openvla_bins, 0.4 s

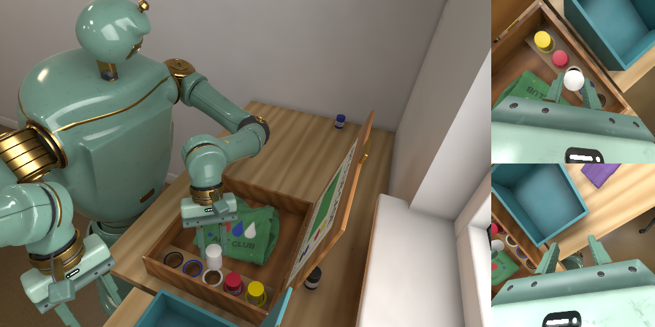R -249 244 503, 16 86 48, -70 44 -56, 55. L -70 188 654, 6 96 28, -98 11 -16, 33. Base. Camera 672, 1 -78 -63

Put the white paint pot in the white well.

128 128 128 128 128 128 129 124 147 136 129 129 129 0 128 128 128
